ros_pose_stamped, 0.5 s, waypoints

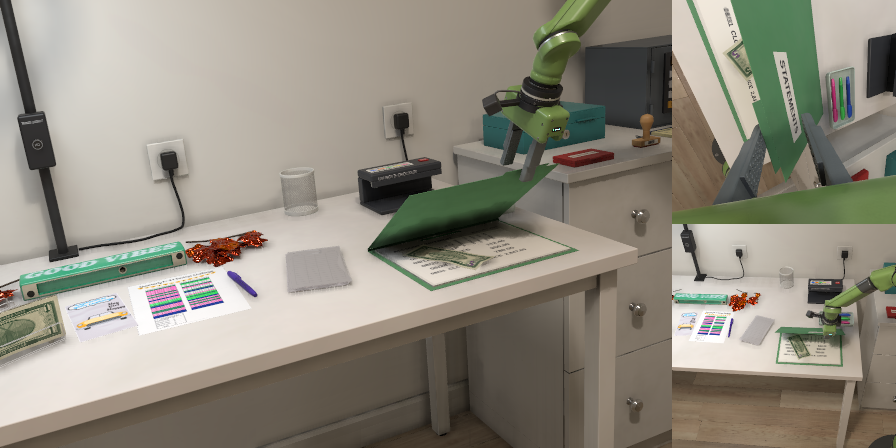R 463 -203 147, 6 -38 -92, 4 -92 39, 44. Camera 1174 762 439, -34 -89 -29, -92 38 -10
pose: {position: {x: 0.4633, y: -0.2031, z: 0.1467}, orientation: {x: 0.980, y: 0.026, z: 0.025, w: 0.197}}
gripper: {position: 0.0442}

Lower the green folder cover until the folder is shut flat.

pose: {position: {x: 0.4620, y: -0.1657, z: 0.0682}, orientation: {x: 0.961, y: -0.005, z: -0.002, w: 0.275}}
